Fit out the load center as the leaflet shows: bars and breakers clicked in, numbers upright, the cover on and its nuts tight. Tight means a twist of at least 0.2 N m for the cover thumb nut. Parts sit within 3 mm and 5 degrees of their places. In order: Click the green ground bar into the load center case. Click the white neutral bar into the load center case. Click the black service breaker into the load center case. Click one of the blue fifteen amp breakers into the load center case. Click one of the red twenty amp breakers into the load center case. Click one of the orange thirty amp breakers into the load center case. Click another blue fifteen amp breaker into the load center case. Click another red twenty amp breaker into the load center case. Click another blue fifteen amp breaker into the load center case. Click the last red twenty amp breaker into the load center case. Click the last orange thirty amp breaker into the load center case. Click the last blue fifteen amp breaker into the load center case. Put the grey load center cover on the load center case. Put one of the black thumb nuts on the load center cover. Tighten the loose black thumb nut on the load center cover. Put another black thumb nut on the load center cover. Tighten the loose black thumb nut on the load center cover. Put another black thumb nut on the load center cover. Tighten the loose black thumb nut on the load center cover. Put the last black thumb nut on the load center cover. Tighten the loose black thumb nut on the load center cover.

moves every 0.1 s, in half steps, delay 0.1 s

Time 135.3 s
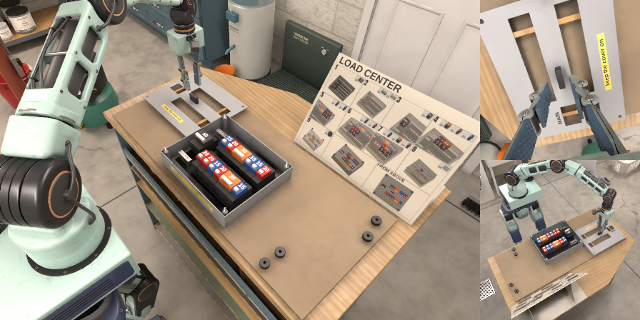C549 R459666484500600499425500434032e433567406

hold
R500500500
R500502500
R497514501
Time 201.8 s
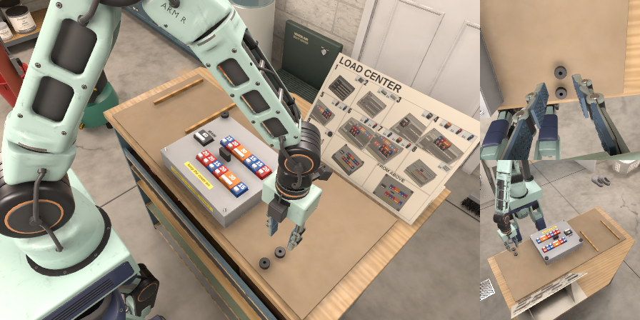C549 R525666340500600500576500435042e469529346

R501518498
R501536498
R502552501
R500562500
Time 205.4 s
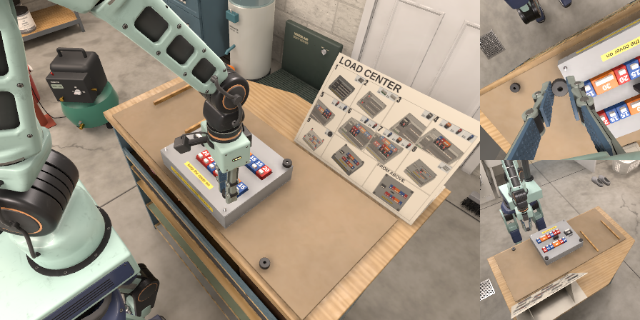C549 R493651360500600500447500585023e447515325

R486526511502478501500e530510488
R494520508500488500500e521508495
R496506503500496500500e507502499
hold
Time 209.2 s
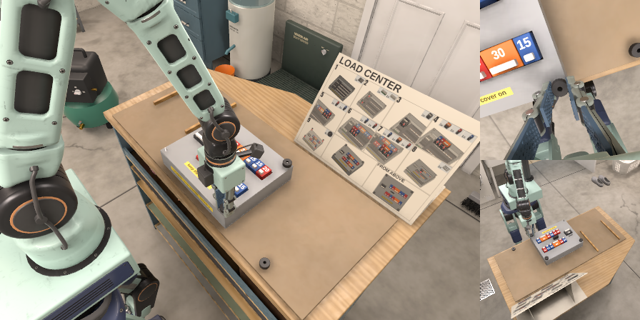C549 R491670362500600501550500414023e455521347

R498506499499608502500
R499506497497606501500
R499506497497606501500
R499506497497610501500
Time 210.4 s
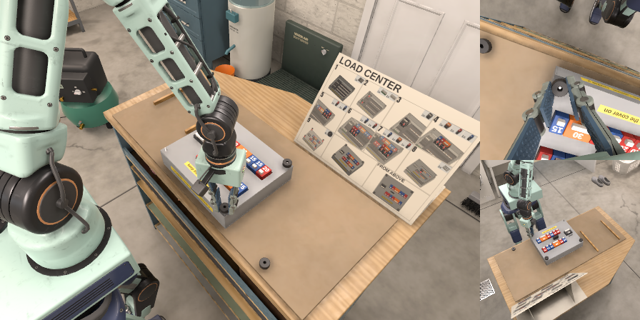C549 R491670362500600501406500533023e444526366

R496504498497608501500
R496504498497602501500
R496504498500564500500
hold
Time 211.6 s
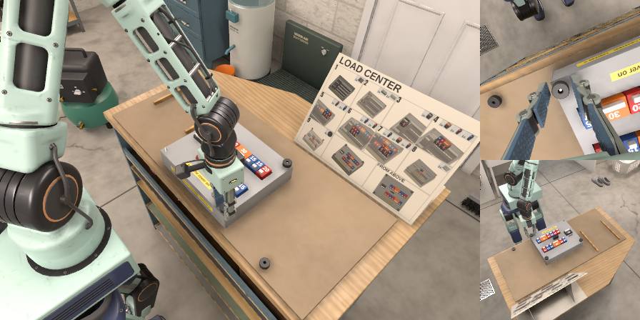C549 R490671362500600500438500578036e441529373

R500500500500398500500
R501500503500396500500
R500500500499398502500
R500500500501398503500
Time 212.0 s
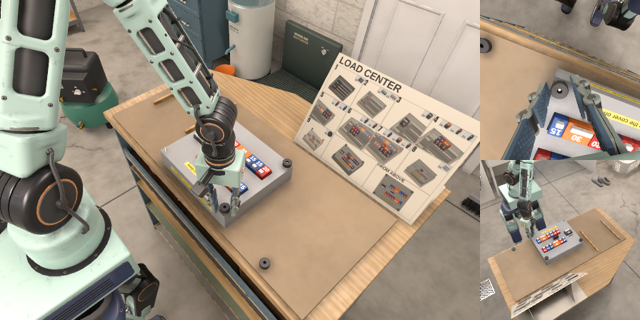C549 R490671362500600500401500511036e445525366

R500500500502396501500
R502498501502398501500
R500498500500398500500
R500500500500398500500
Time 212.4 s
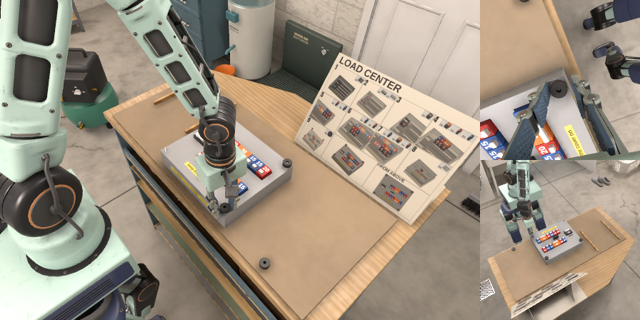C549 R491670362500600500428500431036e450523357

R500500500502396501500
R500500500502398501500
R500500500500398500500
R500500500499396502500
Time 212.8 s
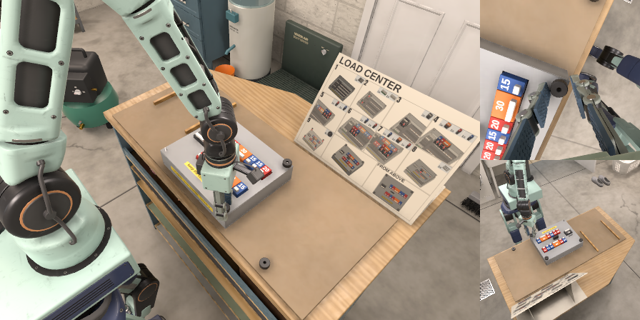C549 R491670362500600500488500401036e452522352

R500500500499398502500
R500500500502398501500
R500500500502396501500
R500500500502398501500
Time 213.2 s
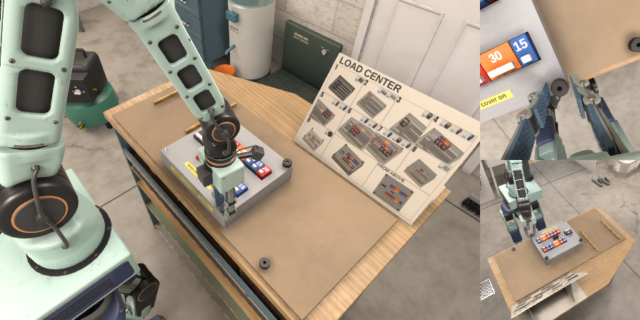C549 R491670362500600500570500429036e456521346

R500500500500400500500
R500500500500396500500
R500500500502398501500
R500500500502398501500
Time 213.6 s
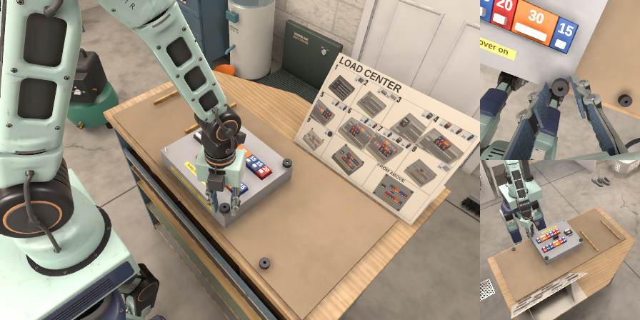C549 R491670362500600500599500489036e458521342

R500500500500398500500
R500500500500398500500e511502483
R502500501502398501500
R500500500502396501500
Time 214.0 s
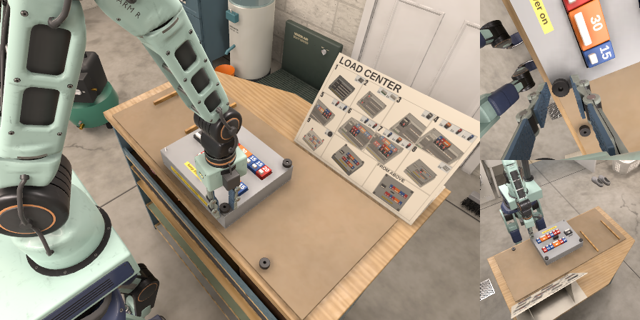C549 R491670362500600500578500562036e461522337

R500500500500398500500
R500500500500396500500
R502500501502398501500
R501500498502400501500
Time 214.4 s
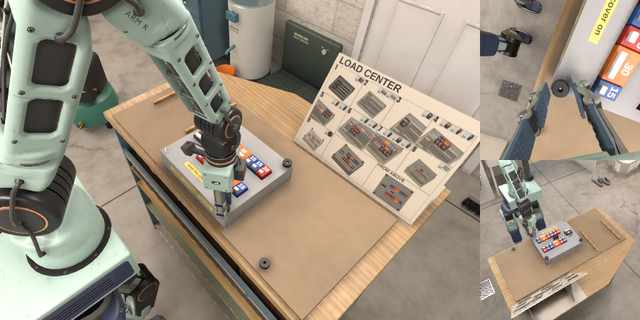C549 R491670362500600500511500599036e464523332

R500500500500404500500
R500500500500442500500
R500500500500480500500
hold
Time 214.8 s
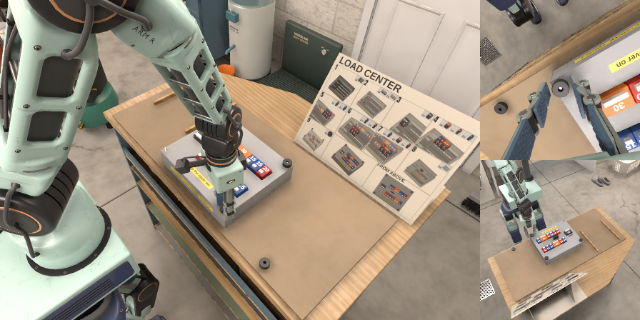C549 R491670362500600500457500590036e467524326

hold
R500500500500512500477
R500500500500528500500
R500500500500558500500
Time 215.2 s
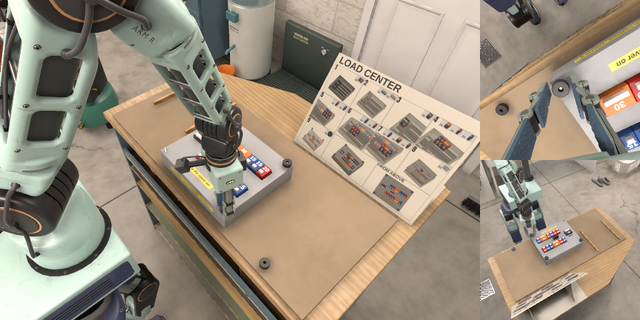C549 R491670362500600500463500593029e467524326

R500500500500588500500
R501500498500602500500
R501500498498604499500
R501500498498604499500
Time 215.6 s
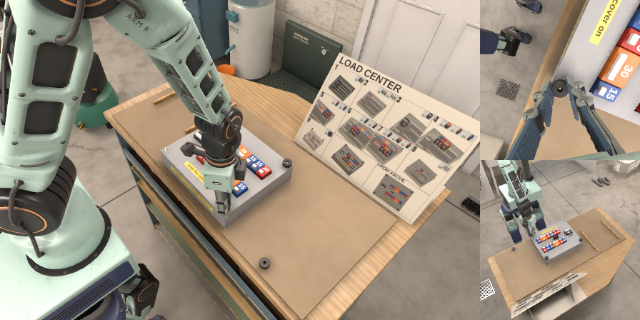C549 R491670362500600500536500593023e464522332

R501500498498604499500
R499500497498602499500
R499500497498602499500
R499500497497604501500
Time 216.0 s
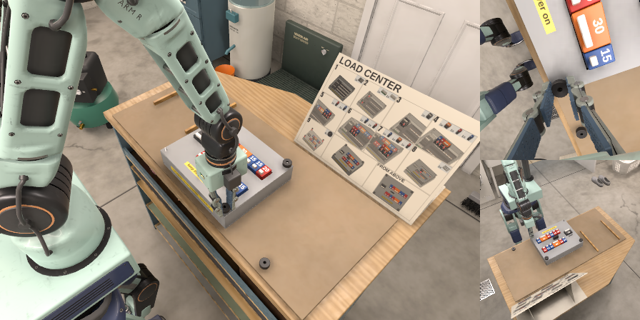C549 R491670362500600501587500549023e461522336

R499500497497602501500
R499500497497604501500
R499500497497602501500
R499500497497602501500
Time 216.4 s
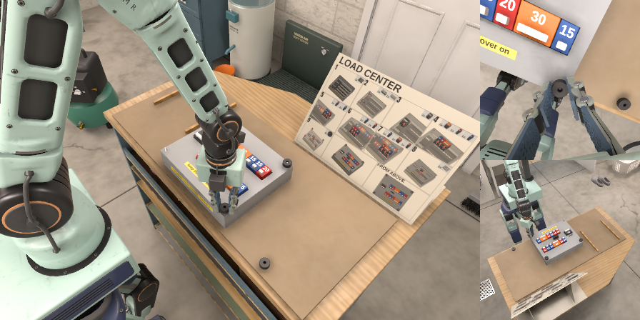C549 R491670362500600501596500473023e459521341

R499500497497604501500
R499500497497604501500e481502533
R499500497497602501500
R499500497497602501500
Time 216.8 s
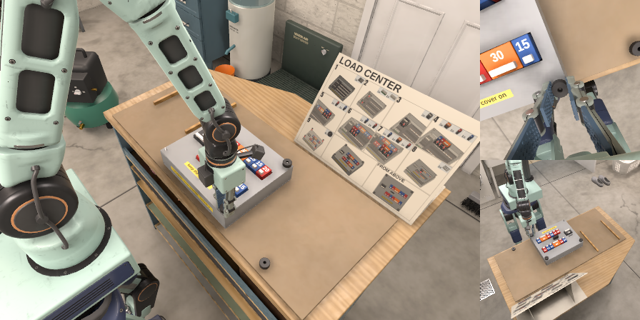C549 R491670362500600501549501413023e456521347

R499500497497602501500
R499500497497602501500
R498500499497604501500
R498498499497602501500
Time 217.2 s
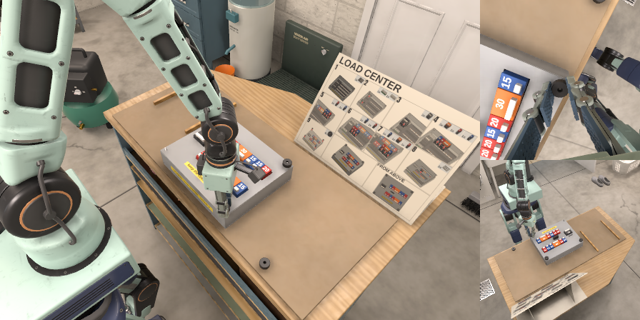C549 R491670362500600501464501407023e452522353

R498498499497602501500
R498498499497602501500
R498498499497604501500
R498498499497604501500
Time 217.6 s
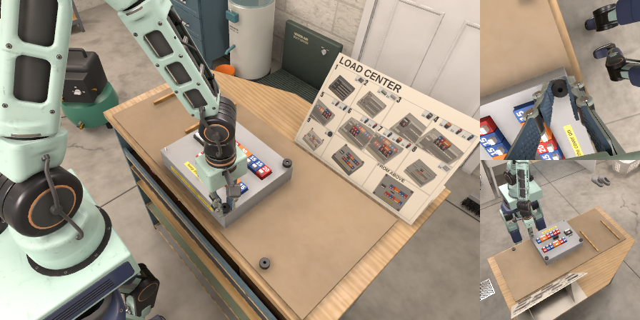C549 R491670362500600501408501460023e448524360

R498498499497602501500
R498498499498604499500
R498498499498602499500
R498498499498602499500
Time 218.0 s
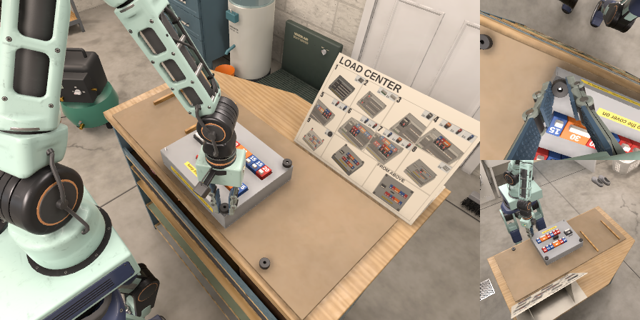C549 R491670362500600500404500528023e445525365

R500498500498602499500
R500498500498602499500
R500498500498594499500
R501498498498560499500
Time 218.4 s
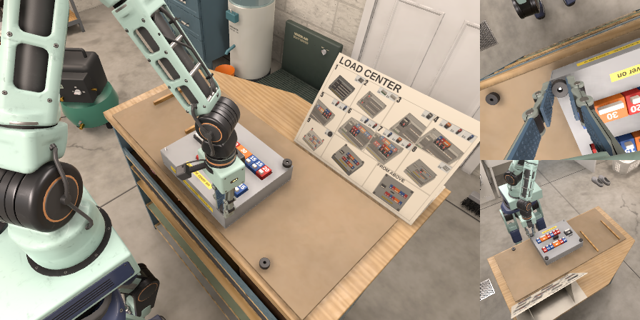C549 R491670362500600501458499591023e440530374

hold
hold
R501498498498500499500
R501498498498498499514
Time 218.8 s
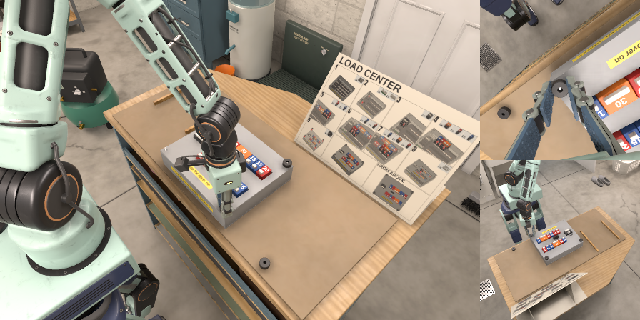C549 R491670362500600501466499594023e440530375

R501498498498490499513
R500498500499474502500
R499500502499442502500
R500500500500412500500
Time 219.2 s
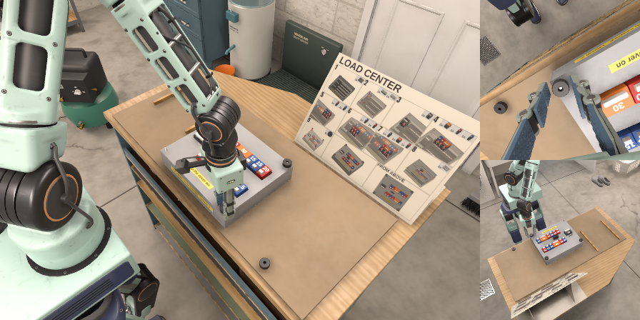C549 R491670362500600500445500584036e441529373

R498500499500398500500
R498500499500396500500
R500500500502396501500
R500500500502396501500
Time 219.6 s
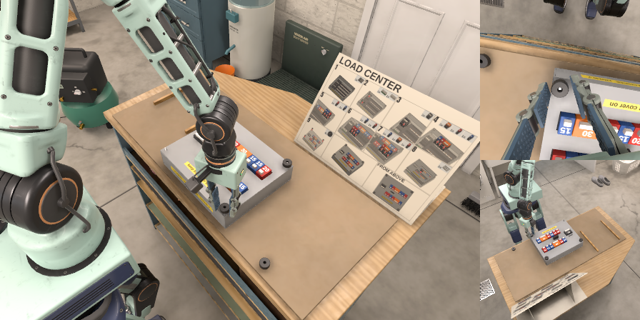C549 R491670362500600500405500530036e444526367

R500500500500398500500
R500500500500398500500
R500500500499398502500
R501500498501398503500
